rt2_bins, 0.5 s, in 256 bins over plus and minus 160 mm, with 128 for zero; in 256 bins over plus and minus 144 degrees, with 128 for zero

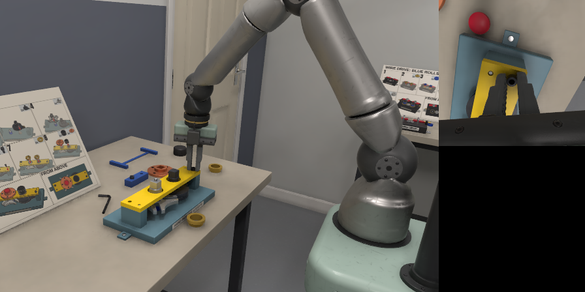R 517 -50 946, 1 0 -100, -94 -33 -1, 12. Camera 52 833 1360, 38 -86 -33, -90 -43 8

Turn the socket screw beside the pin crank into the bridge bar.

0 128 128 128 128 128 90 233
